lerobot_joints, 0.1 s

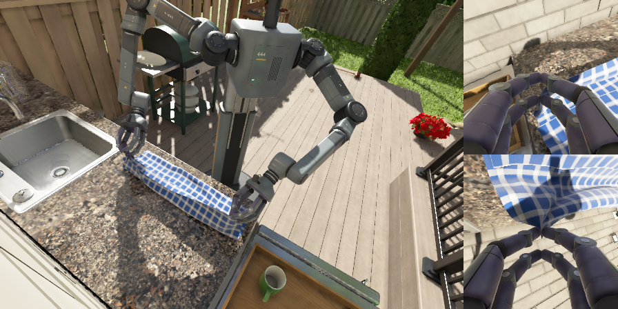R joints 54 134 -128 113 -106 -45 115, 242 -633 142, 87 -27 -40, 39 88 26, 0, tips 22 -8 177, 22 11 177, -22 7 177, -22 -6 177. L joints 62 25 -88 85 -121 18 -97, 636 -234 144, 43 -76 -48, -90 -38 -21, 0, tips 22 6 177, 22 -7 178, -22 -11 176, -22 8 177. Torso joints 832. Camera 1010 -460 864, -66 28 -69, 26 96 14
{"right_j1.pos": 53.7, "right_j2.pos": 133.8, "right_j3.pos": -127.5, "right_j4.pos": 113.4, "right_j5.pos": -105.8, "right_j6.pos": -45.2, "right_j7.pos": 115.4, "right_grip.pos": 0, "right_thumb_x.pos": 21.7, "right_thumb_y.pos": -8.4, "right_thumb_z.pos": 176.8, "right_index_x.pos": 22.1, "right_index_y.pos": 10.9, "right_index_z.pos": 176.8, "right_middle_x.pos": -22.1, "right_middle_y.pos": 7.3, "right_middle_z.pos": 176.5, "right_ring_x.pos": -22.1, "right_ring_y.pos": -5.9, "right_ring_z.pos": 176.7, "left_j1.pos": 61.9, "left_j2.pos": 24.6, "left_j3.pos": -87.7, "left_j4.pos": 85.1, "left_j5.pos": -121.2, "left_j6.pos": 17.6, "left_j7.pos": -96.8, "left_grip.pos": 0, "left_thumb_x.pos": 22.0, "left_thumb_y.pos": 5.6, "left_thumb_z.pos": 176.9, "left_index_x.pos": 22.1, "left_index_y.pos": -7.3, "left_index_z.pos": 177.7, "left_middle_x.pos": -22.1, "left_middle_y.pos": -11.2, "left_middle_z.pos": 176.4, "left_ring_x.pos": -22.1, "left_ring_y.pos": 7.7, "left_ring_z.pos": 177.3, "t1.pos": 832.4}

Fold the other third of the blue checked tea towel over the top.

{"right_j1.pos": 59.1, "right_j2.pos": 131.0, "right_j3.pos": -138.3, "right_j4.pos": 109.7, "right_j5.pos": -107.6, "right_j6.pos": -58.6, "right_j7.pos": 112.7, "right_grip.pos": 0, "right_thumb_x.pos": 21.7, "right_thumb_y.pos": 9.5, "right_thumb_z.pos": 167.9, "right_index_x.pos": 22.1, "right_index_y.pos": -14.1, "right_index_z.pos": 164.9, "right_middle_x.pos": -22.1, "right_middle_y.pos": -16.5, "right_middle_z.pos": 163.7, "right_ring_x.pos": -22.1, "right_ring_y.pos": 17.8, "right_ring_z.pos": 163.9, "left_j1.pos": 53.4, "left_j2.pos": 30.1, "left_j3.pos": -81.5, "left_j4.pos": 92.6, "left_j5.pos": -134.9, "left_j6.pos": 16.0, "left_j7.pos": -91.5, "left_grip.pos": 0, "left_thumb_x.pos": 22.0, "left_thumb_y.pos": -12.6, "left_thumb_z.pos": 167.4, "left_index_x.pos": 22.1, "left_index_y.pos": 19.3, "left_index_z.pos": 163.1, "left_middle_x.pos": -22.1, "left_middle_y.pos": 12.9, "left_middle_z.pos": 164.8, "left_ring_x.pos": -22.1, "left_ring_y.pos": -17.7, "left_ring_z.pos": 163.7, "t1.pos": 832.2}
